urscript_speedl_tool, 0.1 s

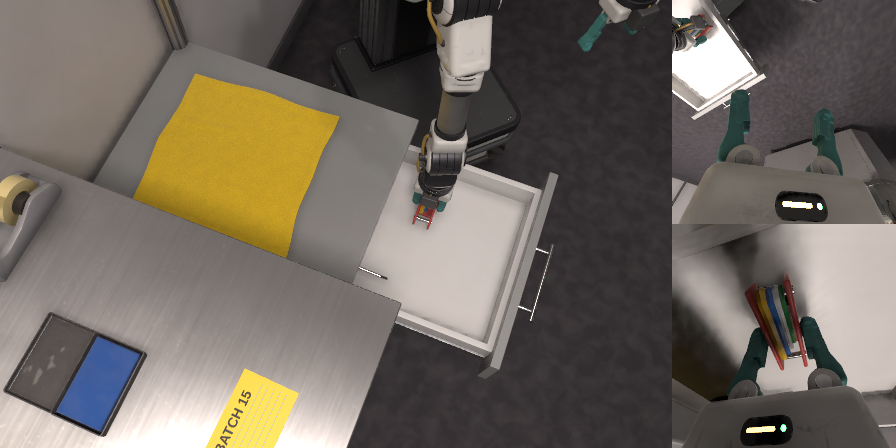R 183 1172 526, 0 100 1, 94 1 -35, 35. L 436 822 665, 0 100 0, 92 0 39, 72. Camera 1207, -1 93 38, 100 1 0

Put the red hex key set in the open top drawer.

speedl(in_tool([0.000, 0.000, 0.000, 0.00, 0.00, 0.00]), a=5) # right
rq_move(165) # right
speedl(in_tool([0.000, 0.000, 0.000, 0.00, 0.00, 0.00]), a=5) # left
rq_move(0) # left
